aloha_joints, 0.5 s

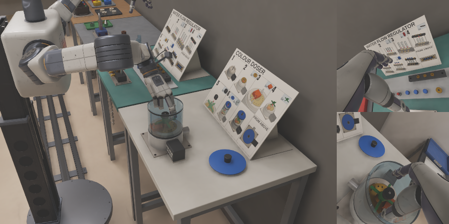R joints 117 41 -125 121 74 -96 145, 485 -258 149, 5 -1 -100, 37 -93 3, 89, tips 15 -2 126, 24 102 126, 7 103 127, -10 41 66, -21 39 59. L joints 127 57 -92 116 83 -106 83, 479 277 384, 0 0 -100, -86 -52 0, 96, tips 15 12 123, 21 -106 124, 4 -106 125, -13 -107 122, -28 -104 102. Torso joints 715. Base. Camera 289 -1259 809, 17 82 -55, 98 -21 0
[2.221, 0.997, -1.603, 2.025, 1.456, -1.852, 1.452, 1.00, 0.015, 0.012, 0.123, 0.021, -0.106, 0.124, 0.004, -0.106, 0.125, -0.013, -0.107, 0.122, -0.028, -0.104, 0.102, 2.045, 0.720, -2.184, 2.120, 1.297, -1.675, 2.536, 0.93, 0.015, -0.002, 0.126, 0.024, 0.102, 0.126, 0.007, 0.103, 0.127, -0.010, 0.041, 0.066, -0.021, 0.039, 0.059, 0.715, 0.000, 0.000, 0.000]

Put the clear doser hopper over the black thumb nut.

[2.220, 0.996, -1.603, 2.023, 1.455, -1.851, 1.451, 1.00, 0.015, 0.012, 0.123, 0.021, -0.106, 0.124, 0.004, -0.106, 0.125, -0.013, -0.107, 0.122, -0.028, -0.104, 0.102, 2.037, 0.719, -2.184, 2.119, 1.291, -1.672, 2.540, 1.00, 0.017, -0.012, 0.122, 0.024, 0.095, 0.126, 0.006, 0.107, 0.124, -0.010, 0.041, 0.066, -0.022, 0.039, 0.059, 0.715, 0.000, 0.000, 0.000]
